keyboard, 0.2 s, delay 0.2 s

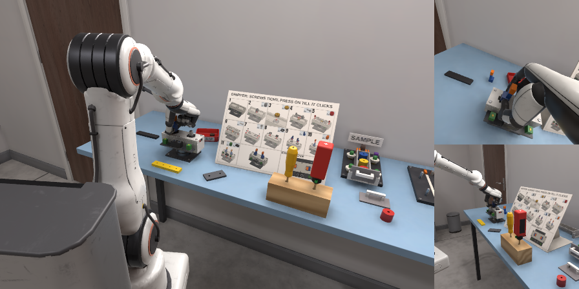R -164 470 1028, -21 96 19, 48 -7 87, 6, tips 25 46 154, 26 84 156, 9 64 89, -15 61 79, -31 59 72. Base. Camera 1391, 1 46 89, 100 -2 0

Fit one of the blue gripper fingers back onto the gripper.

> x1 thumb -2 -9 3 index -1 8 3
